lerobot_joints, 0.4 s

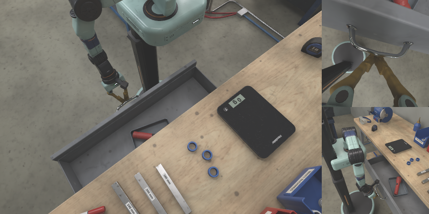R joints 99 81 96 -104 -26 6, 113 -254 44, 43 0 -90, 0 -100 0, 0. Torso joints 830. Camera 502 -316 783, -33 21 -92, 60 80 -3
{"j1.pos": 99.0, "j2.pos": 81.4, "j3.pos": 96.3, "j4.pos": -104.4, "j5.pos": -25.9, "j6.pos": 5.7, "grip.pos": 0, "t1.pos": 830.0}

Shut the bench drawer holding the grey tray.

{"j1.pos": 87.6, "j2.pos": 87.4, "j3.pos": 91.1, "j4.pos": -89.6, "j5.pos": -36.5, "j6.pos": 2.3, "grip.pos": 0, "t1.pos": 830.1}
